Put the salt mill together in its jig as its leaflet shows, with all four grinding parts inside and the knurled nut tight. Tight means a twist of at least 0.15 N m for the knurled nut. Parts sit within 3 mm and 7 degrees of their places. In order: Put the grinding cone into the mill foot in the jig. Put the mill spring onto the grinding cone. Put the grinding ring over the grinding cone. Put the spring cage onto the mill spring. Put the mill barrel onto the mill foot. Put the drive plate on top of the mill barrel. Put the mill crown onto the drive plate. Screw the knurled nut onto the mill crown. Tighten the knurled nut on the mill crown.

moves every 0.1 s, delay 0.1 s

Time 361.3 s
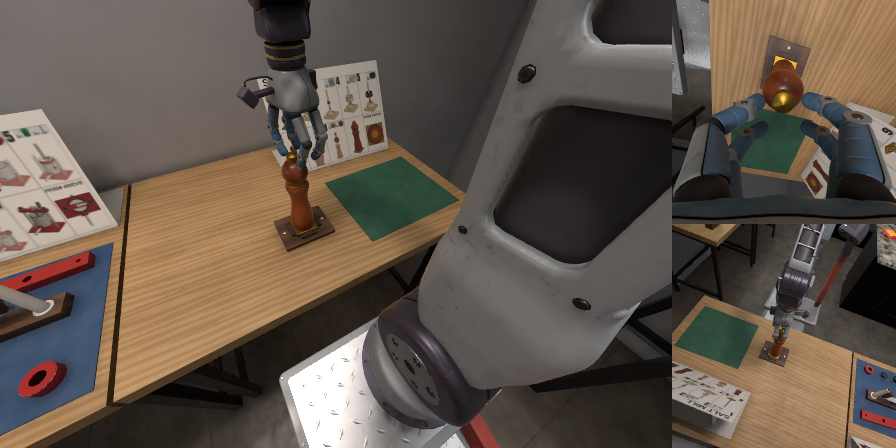C549 R481563354500600500418500558039t519472647i518528647m482528646r482473647e528466280

R494500503500459500500
R494500502500460500500
R493500501500460500500
R493499500501459500500
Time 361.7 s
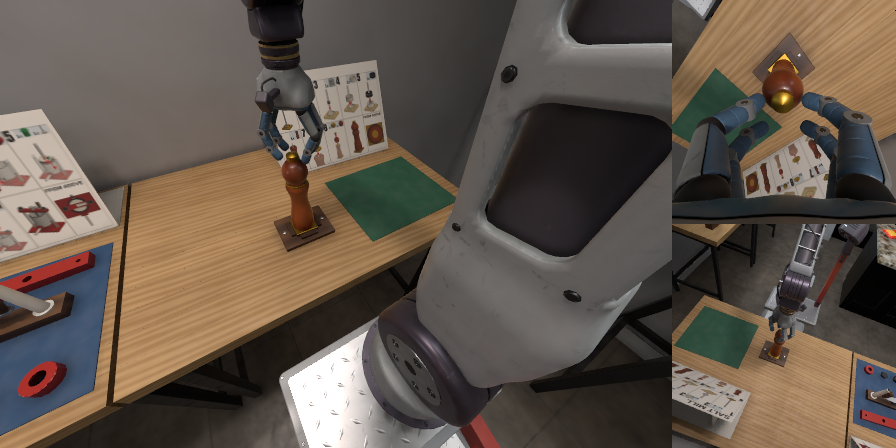C549 R479563355500600500401500512039t519472647i518528647m482528646r482473647e527466281

R494500499501459500500
R494500498500459500500
R494500497500460500500
R494500496500459500500
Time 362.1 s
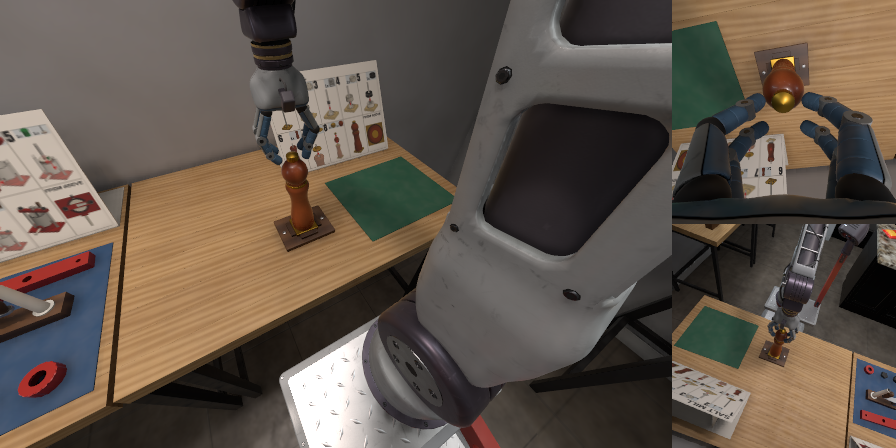C549 R476563355500600500410500456039t519472647i518528647m482528646r482473647e526467282

R495500496500459500500
R496500496500459500500
R497500495500460500500
R497500493500460500500
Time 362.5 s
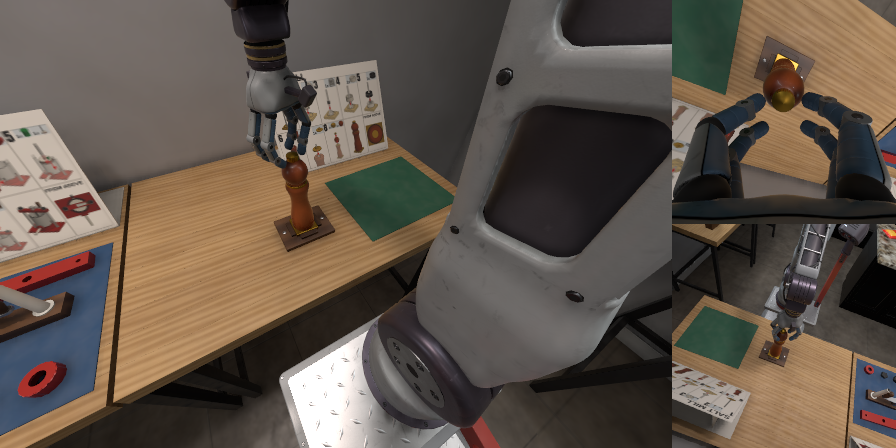C549 R474563353500600500454500411039t519472647i518528647m482528646r482473647e526466281

R498500493500460500500
R499499494500464500500
R500500496500470500500
R500500497500478500500
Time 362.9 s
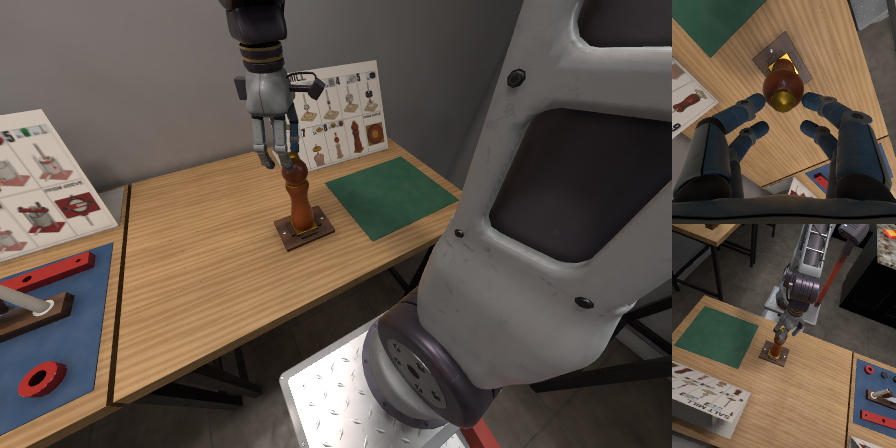C549 R473563350500600500502500400039t519472647i518528647m482528646r482473647e527466280

R501500497500484500500
hold
R500500500500497500500
hold
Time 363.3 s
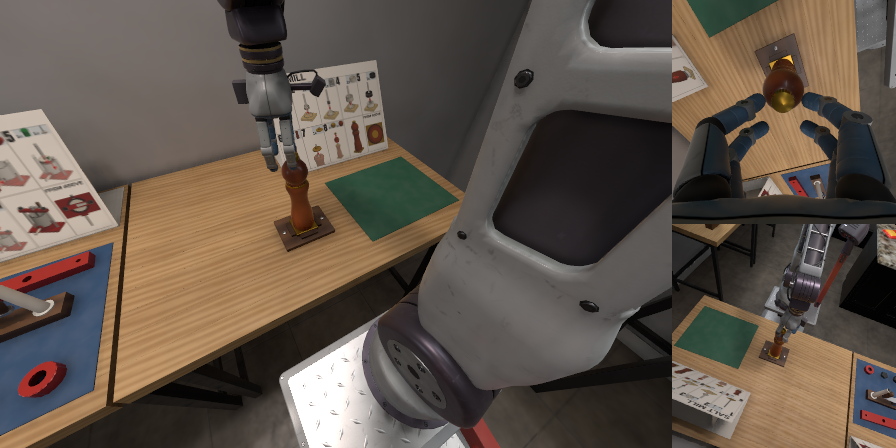C549 R474563350500600500517500401039t519472647i518528647m482528646r482473647e527466279

R500500500
hold
Rt500505499i500496500m500497500r500504500
Rt500508499i500493500m500493500r500507500
Rt500510500i500490500m500490500r500510500
Rt500505500i500495500m500490500r500505500
